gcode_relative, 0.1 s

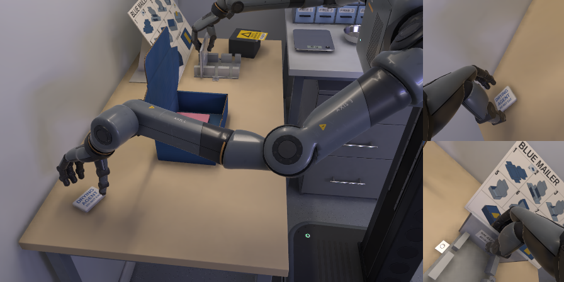R 609 -424 91, 0 0 -100, 99 11 0, 17, tips 17 28 123, 25 63 124, 6 59 125, -14 61 121. L 761 290 65, 9 19 -98, -92 39 -2, 69, tips 16 -4 123, 27 -89 125, 6 -89 125, -16 -89 121. Base. Camera 348 865 699, 14 -76 -63, -99 -16 -3

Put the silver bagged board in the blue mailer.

T1 G91 G1 X0.0 Y0.0 Z0.0 A0.0 B0.0 C0.0 S9.0
T1 M100 (thumb) 0.0 1.1 0.0
T1 M100 (index) -0.1 -1.2 0.0
T1 M100 (middle) 0.0 -1.5 0.0
T1 M100 (ring) 0.1 -1.7 0.0
